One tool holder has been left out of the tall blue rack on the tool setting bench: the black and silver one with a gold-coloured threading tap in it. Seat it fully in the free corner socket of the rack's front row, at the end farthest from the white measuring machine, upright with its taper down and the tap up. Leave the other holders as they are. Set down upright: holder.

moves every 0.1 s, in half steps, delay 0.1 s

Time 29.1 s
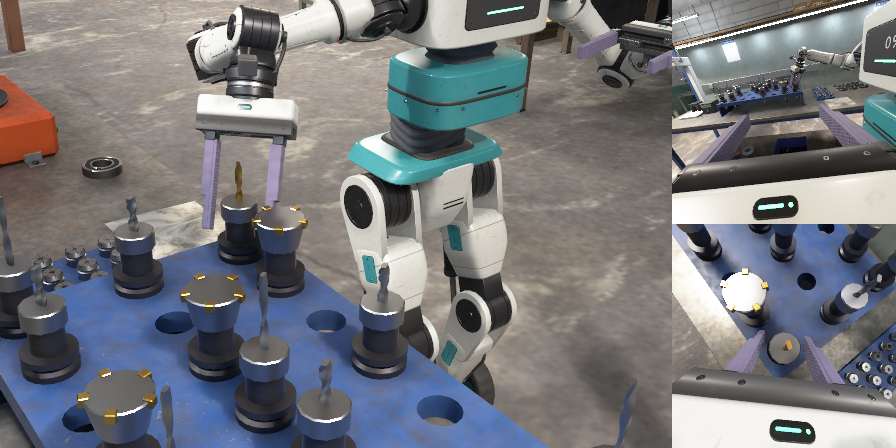C527 R473636495494587452401500512070e455605593 L629608614427507432432503573128e672643723

hold
R500494504
R500480513
R503454523
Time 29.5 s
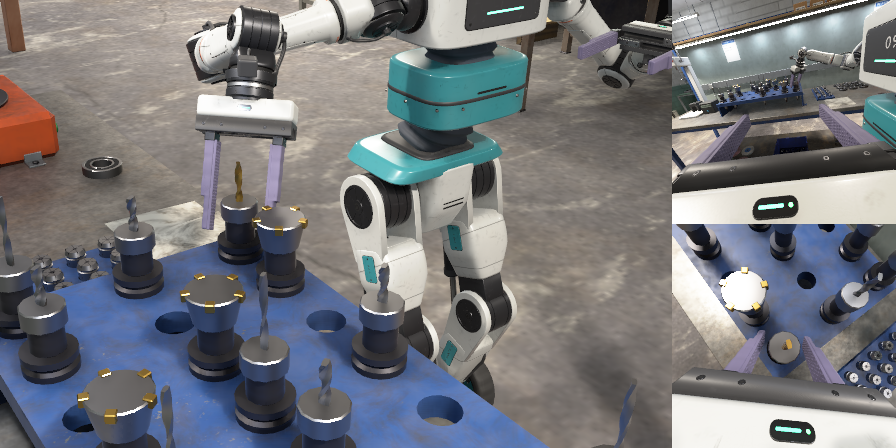C527 R473636495494588452401500512070e455605593 L629609614427507432432503573128e672643723

R504430531
R505412538
R505404542
R504408540
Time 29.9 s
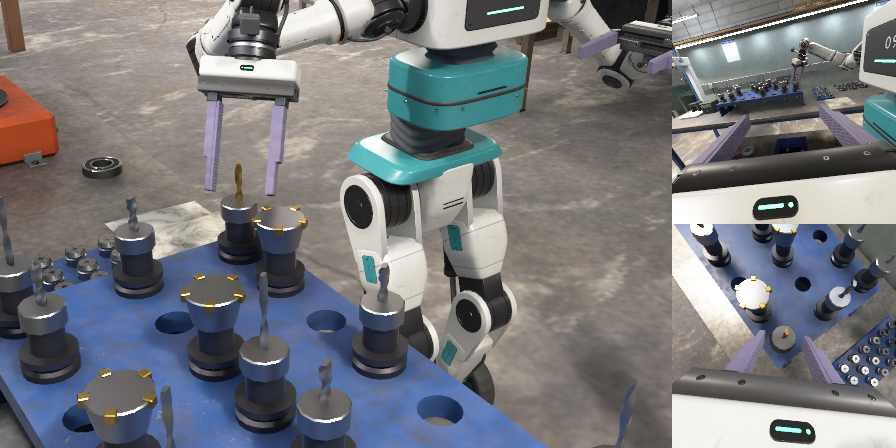C527 R474622501494587452401500512070e455604593 L629609614427507432432503573128e672643723

R504416536
R505434529
R503454519
R501476511500500500500
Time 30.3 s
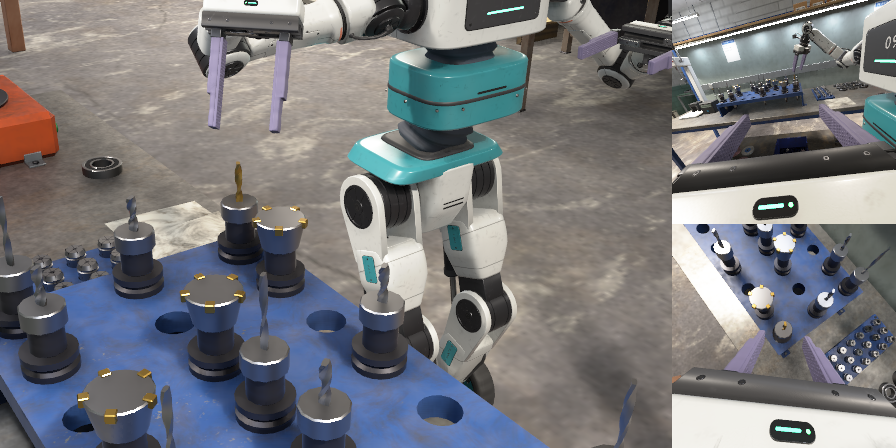C527 R475604509494587452401500512070e457600588 L629608614427507432432503573128e672643723

hold
hold
R500500500
hold
hold
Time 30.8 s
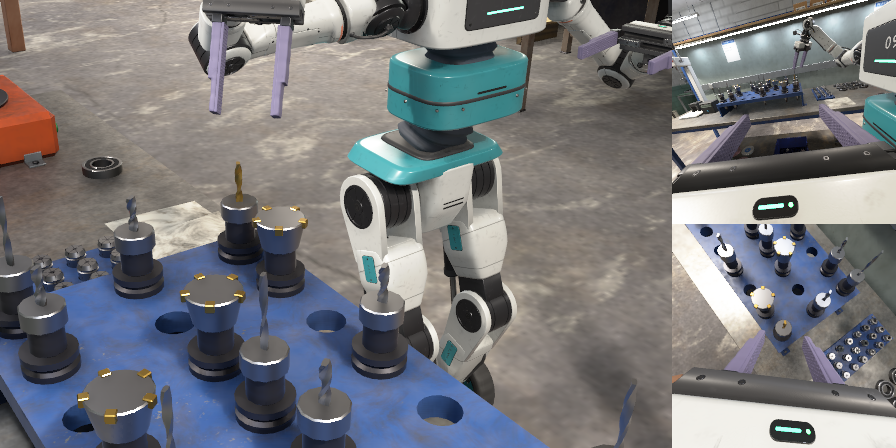C527 R475601511494587452401500512070e457599588 L629608614427507432432503573128e672643723

R499500498
hold
hold
hold
hold
